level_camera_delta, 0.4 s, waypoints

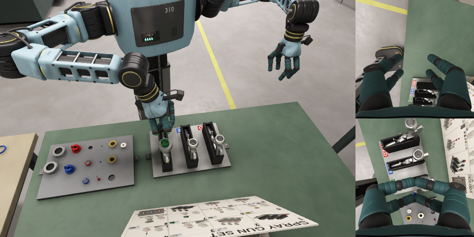R -24 512 404, 36 93 -2, -7 1 -100, 0, tips 19 -6 109, 19 7 108, -19 8 109, -19 -8 109. L 407 499 665, 2 100 -9, 31 -9 -95, 49, tips 19 33 131, 19 -33 131, -19 -33 131, -19 33 131. Base. Camera 715, 1 77 64, 100 -1 0

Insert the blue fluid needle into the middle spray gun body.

R599518482499500499500t500501499i500499499m500498499r500502499 L501500500500500500501t500501500i500499500m500499500r500500500 B500500500
